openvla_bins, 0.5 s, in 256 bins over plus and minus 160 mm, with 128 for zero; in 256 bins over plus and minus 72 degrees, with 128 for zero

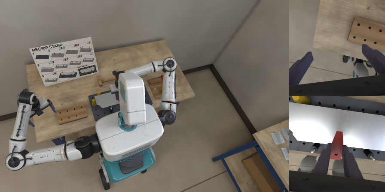R -177 10 1363, -14 48 87, 93 -25 29, 27. L -612 131 1161, -15 47 87, 70 -57 43, 128. Base. Camera 1328, 15 -48 -87

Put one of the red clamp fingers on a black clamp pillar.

84 162 111 128 127 127 0 128 128 128 128 128 128 255 128 128 128
